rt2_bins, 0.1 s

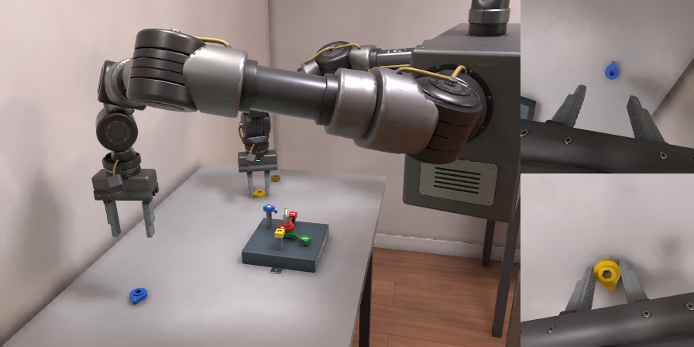R 646 -168 15, 0 0 -100, 83 56 0, 35. L 600 370 163, 0 0 -100, 91 40 0, 59. Camera -90 982 626, 50 -78 -38, -85 -52 -5

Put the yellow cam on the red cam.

0 128 128 128 128 128 128 255 128 128 128 128 128 128 118
